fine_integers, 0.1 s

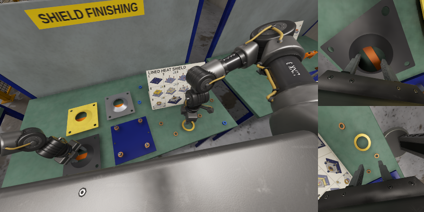R 365 -212 193, 0 0 -100, -98 18 0, 42. L 306 432 50, 0 0 -100, 81 -58 0, 59. Base. Head -10 58. Camera 118 -12 772, 52 -9 -85, -17 -98 0
36492,-21187,19295,-20154,24077,6,4173,30646,43189,4993,27926,14367,-7,5934,0,0,0,-1740,10125

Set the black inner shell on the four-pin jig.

36494,-21199,19293,-20154,24076,6,4173,30656,43202,6176,27908,14349,20,6310,3,0,-2,-1734,10126
